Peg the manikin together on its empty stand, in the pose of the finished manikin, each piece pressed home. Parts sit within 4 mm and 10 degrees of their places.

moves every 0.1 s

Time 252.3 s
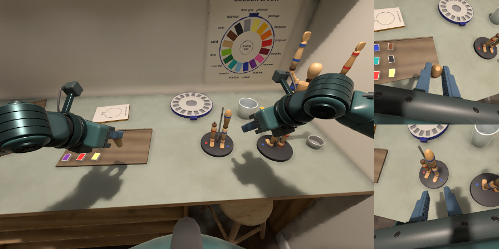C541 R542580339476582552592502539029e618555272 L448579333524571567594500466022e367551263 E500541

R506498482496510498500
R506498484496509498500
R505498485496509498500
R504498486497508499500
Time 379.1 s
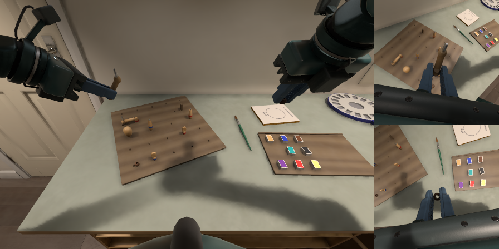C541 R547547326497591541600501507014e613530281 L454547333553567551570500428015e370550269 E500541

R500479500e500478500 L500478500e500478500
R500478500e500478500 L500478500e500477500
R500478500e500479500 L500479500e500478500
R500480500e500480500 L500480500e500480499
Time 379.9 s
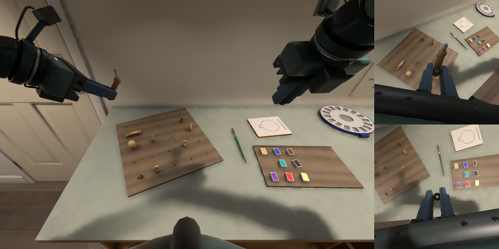C541 R547548326497591541600501507014e613529281 L454548334553567551570500428015e370549269 E500541

R500490500e501488499 L500491500e499486497
hold
hold
hold
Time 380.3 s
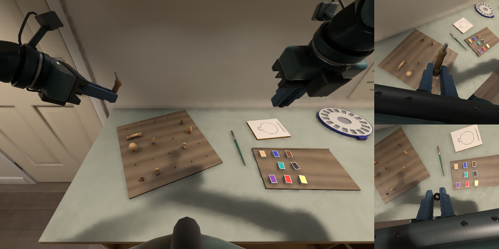C541 R547549326497591541600501507014e613530280 L454549333553567551570500428015e370549268 E500541

R500499500
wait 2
B500498500
B500496500
B500494500
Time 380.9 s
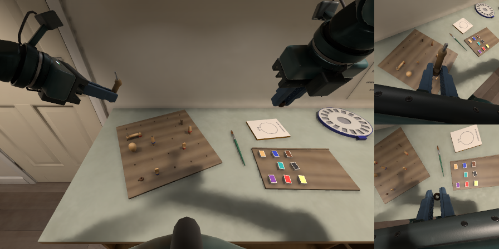C541 R547549326497591541600501507014e614530281 L454549334553567551570500428015e370549268 E500541

B499492499
B499490499
B499488500
B499486500
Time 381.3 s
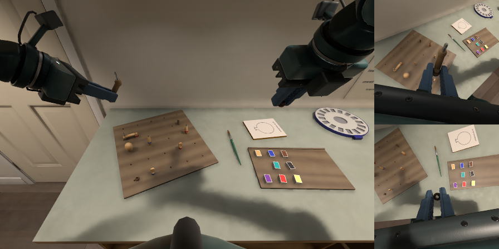C541 R547549326497591541600501507014e613530281 L454549334553567552570500428015e370549268 E500541

B499485499
B499483499
B499481499
B499478499
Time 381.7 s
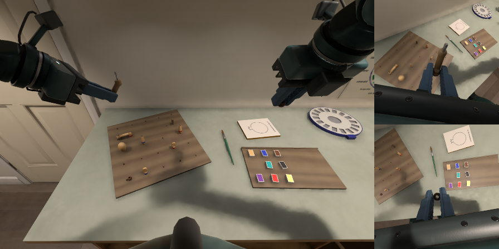C541 R547549326497591541600501507014e614530281 L454549334553567551570500428015e370549268 E500541

B499477499
B499475499
B498474499
B498472499
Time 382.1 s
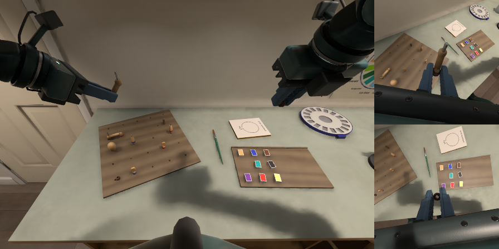C541 R547549326497591541600501507014e613530280 L454549333553567551570500428015e370549268 E500541

B498470499
B499469498
B498468498
B498466498
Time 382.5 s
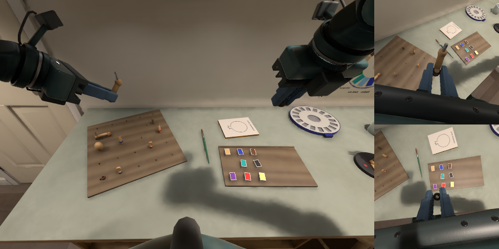C541 R547549326497591541600501507014e613530280 L454549333553567551570500428015e370549268 E500541

B498465499
B498464499
B498463498
B498462498
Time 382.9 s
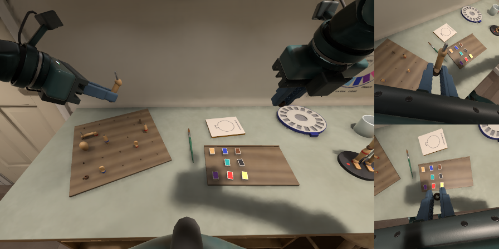C541 R547549326497591541600501507014e614530280 L454549333553567551570500428015e370549268 E500541

B498461498
B497460498
B497460498
B498459498
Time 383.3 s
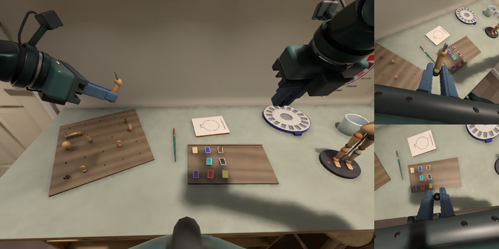C541 R547549326497591541600501507014e616530280 L454549333553567551570500428015e372549268 E500541

B498459498
B498458498
B497458498
B497458498
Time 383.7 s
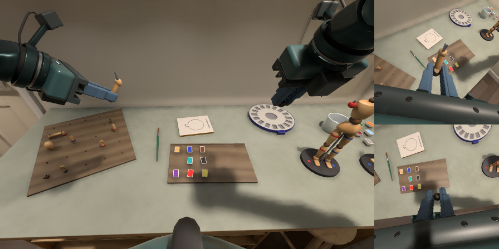C541 R547549326497591541600501507014e613530281 L454549334553567551570500428015e370549268 E500541

B497458498
B498458499
B498458499
B498458498
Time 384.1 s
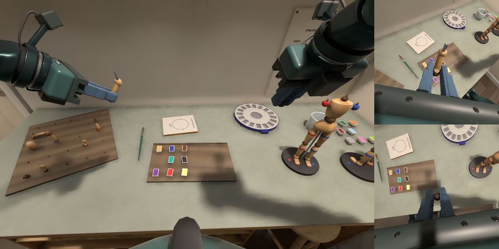C541 R547549326497591541600501507014e613530281 L454549333553567551570500428015e370549268 E500541

B497459498
B497459498
B498460498
B498460498
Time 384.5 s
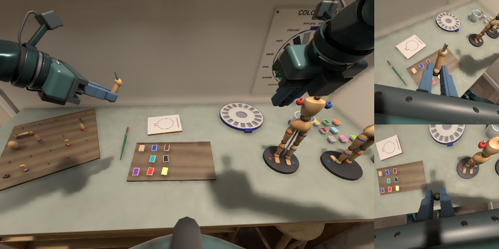C541 R547549326497591541600501507014e613530281 L454549334553567552570500428015e370549268 E500541

B498461498
B497462498
B498463498
B498463499
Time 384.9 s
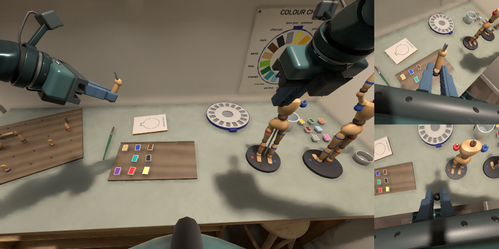C541 R547549326496591541600501507014e613530281 L454549334553567552570500428015e370549268 E500541

B498464499
B498466498
B498467498
B498469499
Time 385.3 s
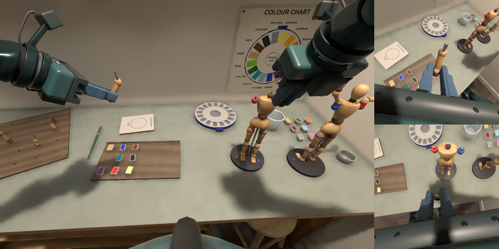C541 R547549326496591541600501507014e613530281 L454549334553567552570500428015e370549268 E500541

B498470499
B498471498
B499473498
B499475499
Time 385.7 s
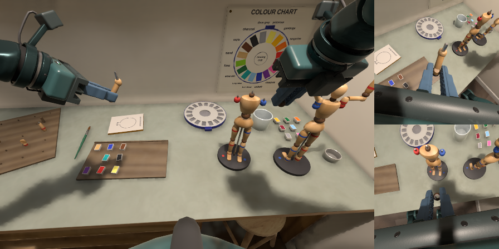C541 R547549326496591541600501507014e613530281 L454549334553567552570500428015e369549268 E500541

B499476499
L499500500 B498478499
B498480499
B499482500
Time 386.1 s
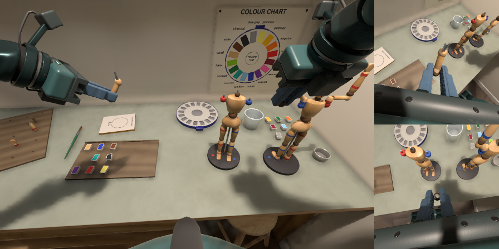C541 R547549326496591541600501507014e614530280 L454549333553567551569500428015e370549268 E500541

B499483500
B499485499
B499487499
B500490499
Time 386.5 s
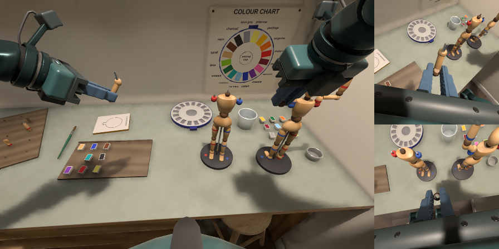C541 R547549326496591541600501507014e613530281 L454549334553567552570500428015e369549268 E500541

B500492500
B500494500
B500495500
hold
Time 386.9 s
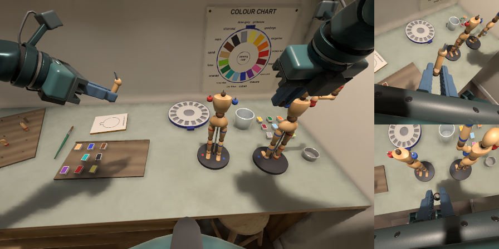C541 R547549326496591541600501507014e613530281 L454549334553567552570500428015e370549268 E500541

hold
hold
hold
hold
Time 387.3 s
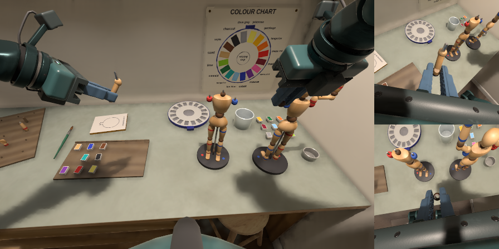C541 R547549326497591541600501507014e613530281 L454549334553567551570500428015e370549268 E500541

L507500502500502500500
L513500503500505500500
L517499503500506500500
L517499503500506500500
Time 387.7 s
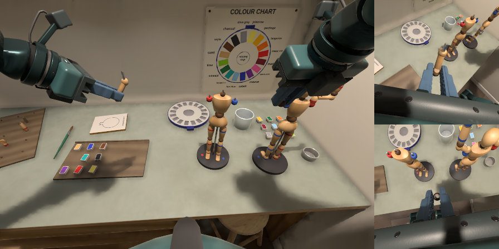C541 R547549326497591541600501507014e613530281 L458549334556567548565500424015e372550272 E500541

L518499503500506500500
L519500503500506500500
L520500504500507500500
L520499505500507500500
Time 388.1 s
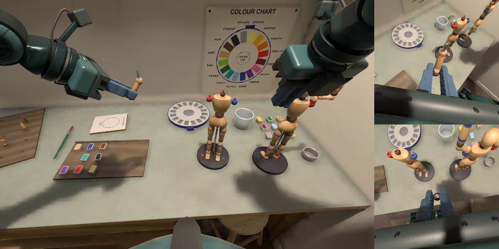C541 R547549326497591541600501507014e613530281 L466549336560567543558500419015e377552279 E500541

L521499506500508500500
L523500506500508500500
L524500507500508500500
L525499507501508499500
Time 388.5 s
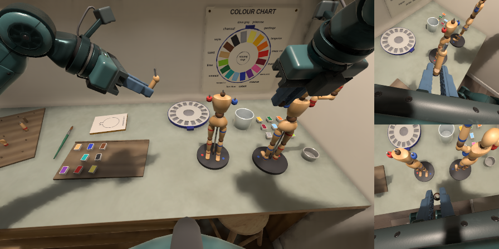C541 R547549326497591541600501507014e613530281 L476549338565568535548500412015e385553288 E500541

L526500506500509499500
L527499506500510500500
L528499506500510500500
L528499506500510500500
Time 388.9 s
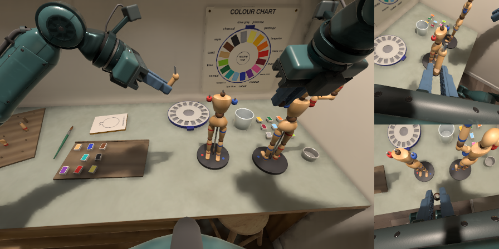C541 R547549326497591541600501507014e613530281 L487548340569567526535500406015e394553295 E500541

L528499505500510500500
L528499505501510500500
L528501505501510500500
L528501505500510499500
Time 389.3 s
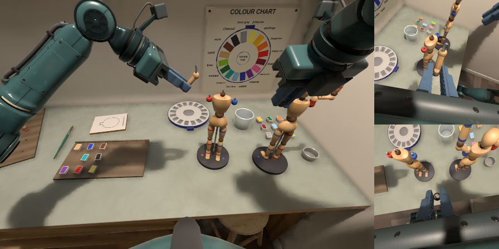C541 R547549326497591541600501507014e613530281 L499548342572567515521500402015e405553302 E500541

L529500505500510499500
L529500505500510500500
L529500506500510500500
L527500506500510500500
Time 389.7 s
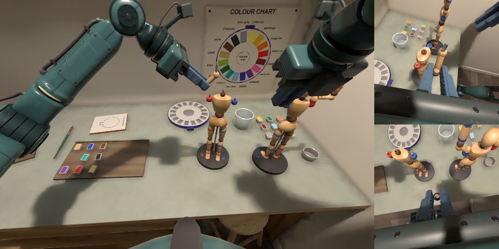C541 R547549326497591541600501507014e613530281 L511549345574567504506500400015e417551307 E500541

L525500505500509500500
L524500505500508500500
L522500505500508500500
L521501506501507500500
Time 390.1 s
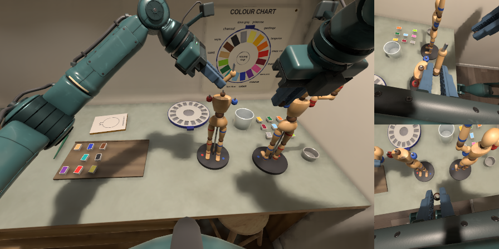C541 R547549326497591541600501507014e613530281 L521548347574567494492499400015e429549310 E500541

L520504507501505500500
L519506508500504500500
L517507508e517494501
L515509507
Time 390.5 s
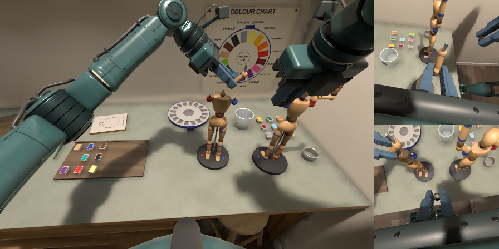C541 R547549326497591541600501507014e613530281 L529551350573567489486499401015e438546311 E500541

L512511506
L509514505
L506515504
L503515502
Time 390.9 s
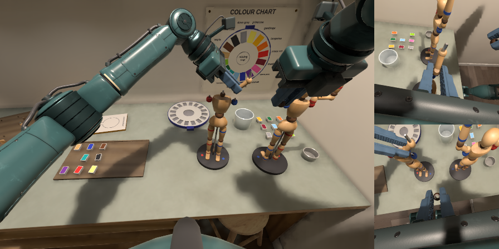C541 R547549326497591541600501507014e613530281 L533556351573567489486499401015e442548310 E500541

L501510501
hold
hold
hold
L500501500
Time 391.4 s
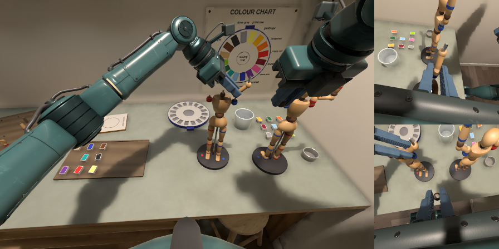C541 R547549326497591541600501507014e613530281 L533559352573567490486500401015e442549310 E500541

L500502501
L500502500
L500502500
L500501500
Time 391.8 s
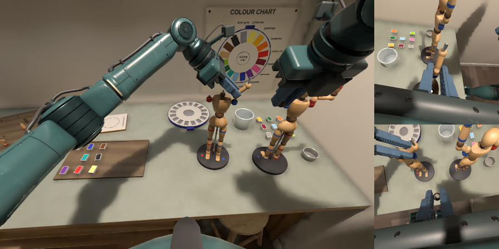C541 R547549326497591541600501507014e613530281 L533560352573567490486500401015e442550310 E500541

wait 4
L500501500
L500503500
L500504500
L499503501
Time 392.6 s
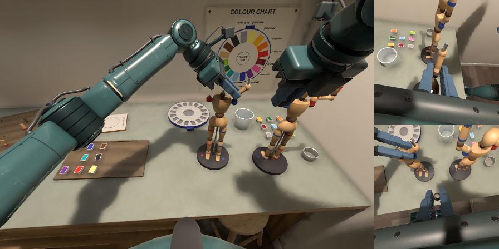C541 R547549326497591541600501507014e613530281 L533561352573567490486500401015e442550310 E500541

L500503501
L500503500
L500503500
L499503500
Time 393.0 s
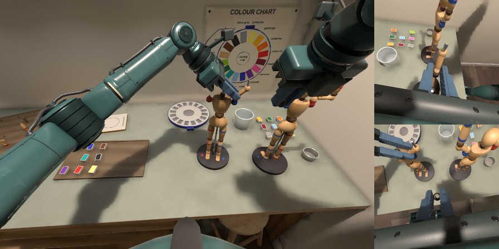C541 R547549326497591541600501507014e613530281 L533562352573567490486500401015e442551310 E500541

L500503500
L500503500
L500504500
L500505500
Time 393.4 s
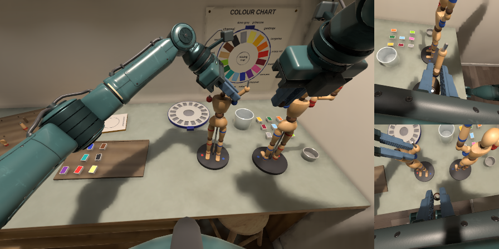C541 R547549326497591541600501507014e613530281 L533562352574567490486500401015e441552310 E500541

L501505500
L500505500
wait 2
L500503500
L501501501
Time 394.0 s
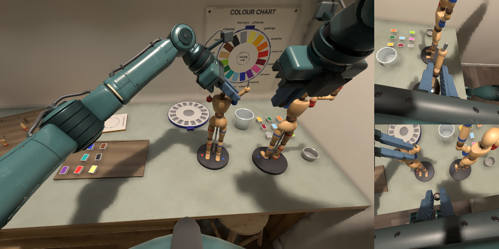C541 R547549326497591541600501507014e613530281 L533562352574567490486500401015e441552310 E500541

L501499501
L501498500
L501497500
L500496500
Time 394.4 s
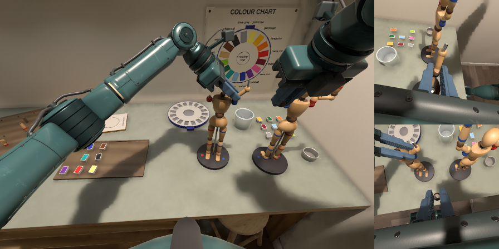C541 R547549326497591541600501507014e613530280 L534562352573568490486499401015e442551310 E500541

hold
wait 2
L500498500
L500500500500501499515
hold
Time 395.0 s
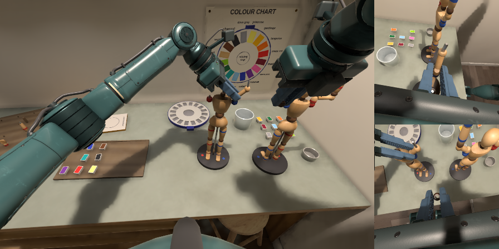C541 R547549326497591541600501507014e613530280 L534562352573567489486500401018e442551310 E500541

hold
hold
hold
hold
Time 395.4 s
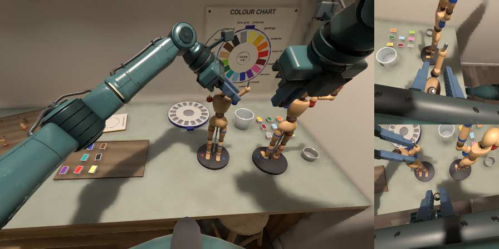C541 R547549326497591541600501507014e613530281 L534562352573567489486499401030e442551310 E500541

hold
hold
L496494501
L491487501
L488484501
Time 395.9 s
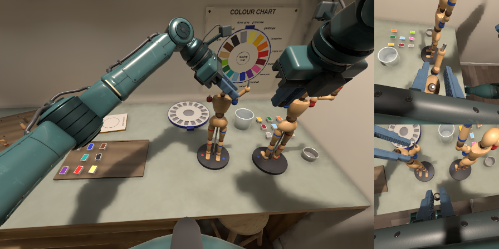C541 R547549326496591541600501507014e613530281 L531559353573567489486499401030e441550310 E500541

L487485500
L485486498
L483487496
L480488495
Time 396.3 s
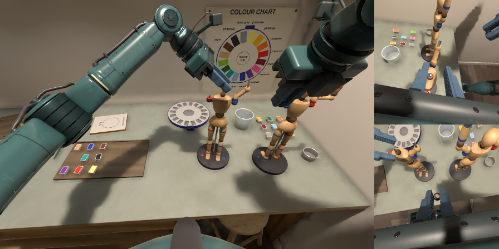C541 R547549326496591541600501507014e613530281 L525553352573567489486500401030e436548310 E500541

L479490494e479498499
L478491492500499500500
L476491492500497500500
L475492492500494501500
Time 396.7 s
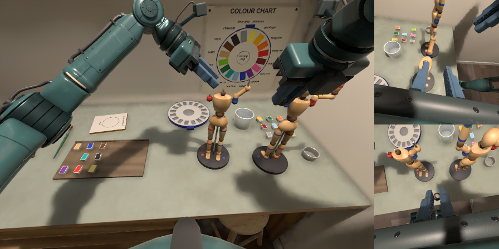C541 R547548326496591541600501507014e613529281 L515548349574567492489500401030e427548310 E500541

L475496493499491502500
L476498494499490501500
L477499494499489501500
L476499493499488502500
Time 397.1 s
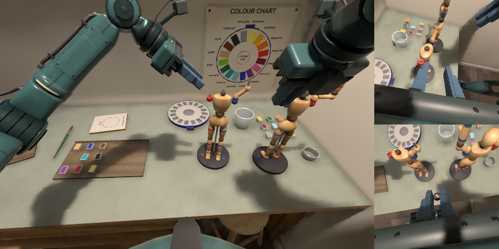C541 R547548326496591541600501507014e613529281 L506548346573568501503499400030e415550307 E500541

L475499492499488502500
L475500493500488502500
L475500494500488502500
L475499494499488502500
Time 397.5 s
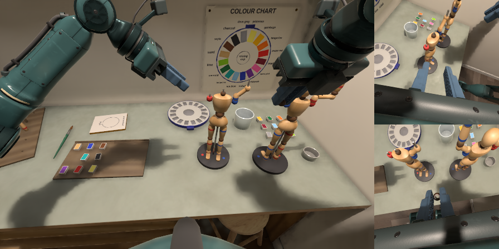C541 R547548326496591541600501507014e613529281 L494547343569571516523499403030e404550302 E500541

L476499493499488502500
L476499492499488502500e476495486
L476499492499488502500
L476500493499488502500
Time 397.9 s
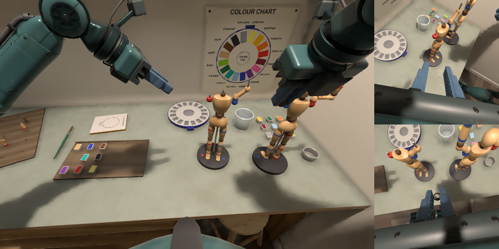C541 R547549326497591541600501507014e613530281 L484547340563573527540499409030e394549297 E500541

L476501494499489501500
L477500494500489501500
L478499495500489502500
L480499494499490502500
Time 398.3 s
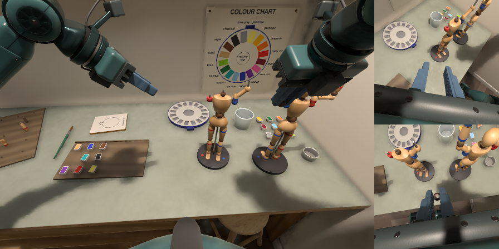C541 R547549326496591541600501507014e613530281 L475547338557574536555499416030e387548291 E500541

L481499494499491502500
L481500494499491501500
L481500495500491501500
L482500495500492501500
